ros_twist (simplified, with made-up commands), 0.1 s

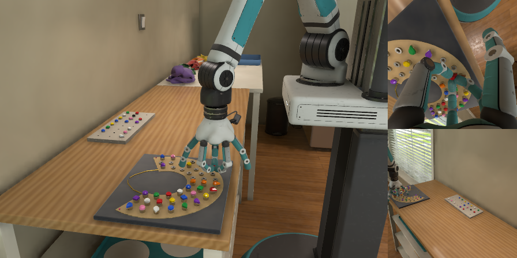R 354 307 47, 0 0 -100, -11 99 0, 8, tips 0 -12 132, 90 -29 145, 7 10 132, -7 9 132, -89 -29 145. Base. Camera 257 1076 444, 18 -92 -34, -98 -19 -1

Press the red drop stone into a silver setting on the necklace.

twist: {linear: {x: -0.004, y: 0.002, z: -0.002}, angular: {x: 0.00, y: 0.00, z: 0.00}}
gripper: {position: 0.000}
thumb: {thumb_x: 0.000, thumb_y: 0.000, thumb_z: 0.000}
index: {index_x: 0.000, index_y: 0.000, index_z: 0.000}
middle: {middle_x: 0.000, middle_y: 0.000, middle_z: 0.000}
ring: {ring_x: 0.000, ring_y: 0.000, ring_z: 0.000}
little: {little_x: 0.000, little_y: 0.000, little_z: 0.000}
cmd_vel: {linear: {x: 0.000, y: 0.000}, angular: {z: 0.00}}
